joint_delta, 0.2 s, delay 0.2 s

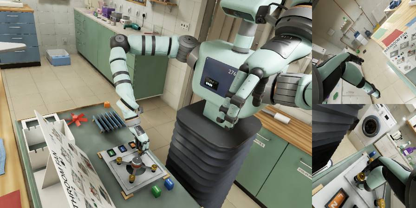R joints 79 56 -107 110 111 -25 -37, 364 -107 904, 1 -2 -100, -5 100 -2, 14, tips 13 21 104, 12 58 106, 6 37 57. L joints 106 74 -62 90 123 -110 76, 511 269 1368, 0 0 -100, -100 0 0, 81, tips 13 10 103, 18 -89 104, 3 -90 105. Torso joints 337. Base. Camera 797 367 1512, -62 -61 -51, -75 65 14

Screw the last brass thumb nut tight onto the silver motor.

R450402626336796063113500t500500501i501500500m499500503 L500501500499500500499500 B500500500
